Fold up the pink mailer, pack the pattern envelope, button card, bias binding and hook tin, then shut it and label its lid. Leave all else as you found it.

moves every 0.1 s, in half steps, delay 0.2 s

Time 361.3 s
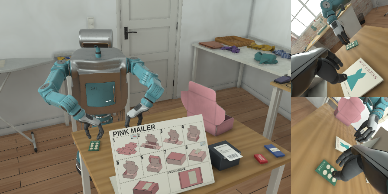C524 R433681540500600500600500506026t514526624i521568626m504567625e363641589 L485668540497600499588503547026t515474625i521433625m504433625e503629618

Rt500491502i499511502m500492494
Rt500478502i497522502m501481478
Rt500471500i495531499m502479463
Rt501471497i495527496m502487460
Rt501480496m501495472
Rm500498488
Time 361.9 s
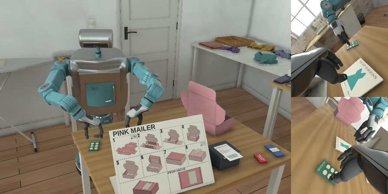C524 R433681540500600500600500506047t515507627i519589628m505549604e363641589 L485668540497600499588503547026t515474625i521433625m504433625e503629618

Rt500496499m500499494
hold
Rm500500498
hold
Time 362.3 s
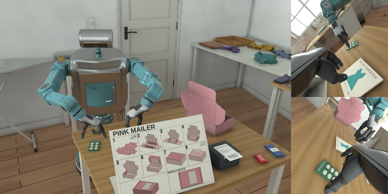C524 R433681540500600500600500506072t515488623i515606624m506543576e363641589 L485668540497600499588503547026t515474625i521433625m504433625e503629618

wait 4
R500504502i500497501
R498522502t500506502i500488502
R496540502t500511501i500483499
R496548502t500511501i500486496
